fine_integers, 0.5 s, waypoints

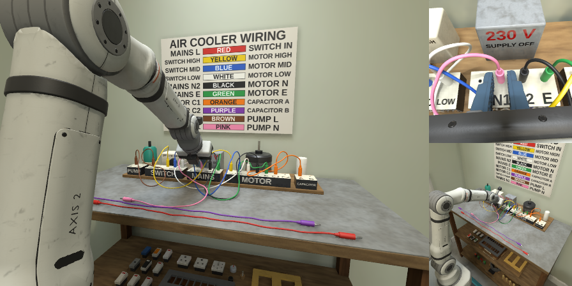R 677 9 69, 77 1 -64, 1 -100 0, 17. Camera -55 -208 248, 97 22 -14, 22 -97 0
67729,931,6862,-28467,-183,-13284,1711

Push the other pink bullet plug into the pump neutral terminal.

59690,1487,16065,-27940,6703,-7732,1711
